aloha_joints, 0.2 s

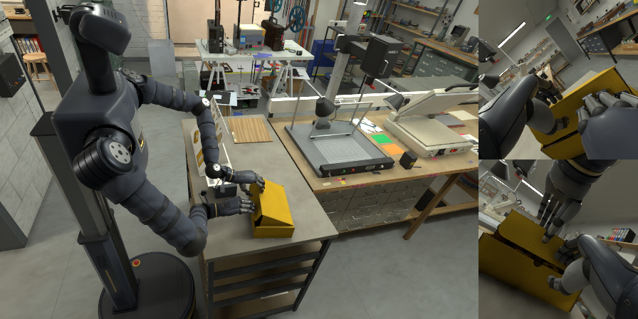R joints 37 16 -105 77 125 85 -53, 519 -28 950, 80 5 -60, 60 -7 80, 35, tips 15 22 124, 21 72 125, 4 71 125, -12 73 122, -27 75 110. L joints 63 21 -113 95 -16 -71 112, 561 14 1005, 51 -7 -86, -85 12 -51, 34, tips 15 -22 124, 21 -71 125, 4 -71 125, -13 -72 122, -28 -73 109. Torso joints 919. Base. Camera 261 -765 1860, 20 75 -63, 98 -20 8
[1.095, 0.364, -1.966, 1.660, -0.278, -1.243, 1.960, 0.36, 0.015, -0.022, 0.124, 0.021, -0.071, 0.125, 0.004, -0.071, 0.125, -0.013, -0.072, 0.122, -0.028, -0.073, 0.109, 0.654, 0.277, -1.836, 1.341, 2.190, 1.489, -0.923, 0.37, 0.015, 0.022, 0.124, 0.021, 0.072, 0.125, 0.004, 0.071, 0.125, -0.012, 0.073, 0.122, -0.027, 0.075, 0.110, 0.919, 0.000, 0.000, 0.000]

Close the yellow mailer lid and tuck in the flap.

[1.113, 0.370, -1.968, 1.680, -0.262, -1.249, 1.954, 0.41, 0.015, -0.019, 0.124, 0.021, -0.075, 0.125, 0.004, -0.075, 0.125, -0.013, -0.075, 0.122, -0.028, -0.077, 0.109, 0.657, 0.280, -1.835, 1.347, 2.193, 1.484, -0.925, 0.37, 0.015, 0.022, 0.124, 0.021, 0.072, 0.125, 0.005, 0.073, 0.126, -0.012, 0.073, 0.122, -0.027, 0.075, 0.110, 0.918, 0.000, 0.000, 0.000]
